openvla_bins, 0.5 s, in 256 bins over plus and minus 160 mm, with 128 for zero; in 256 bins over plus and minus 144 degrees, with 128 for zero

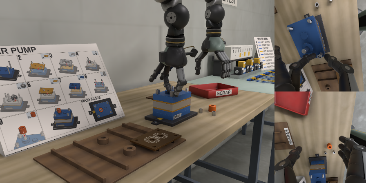R 309 -79 1032, 0 98 21, 74 14 -65, 103, tips 0 -61 145, 23 59 147, 0 59 147, -23 59 147. L 118 -6 827, 0 94 35, 46 31 -83, 22, tips 0 20 145, 23 -103 129, 0 -19 147, -23 -101 130. Base. Camera 287, -1 -98 -21

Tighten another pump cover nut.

128 128 128 128 128 128 209 128 128 128 128 128 128 128 128 128 128 128 128 128 129 128 128 123 126 27 128 122 128 128 128 128 128 132 129 128 127 126 128 128 128
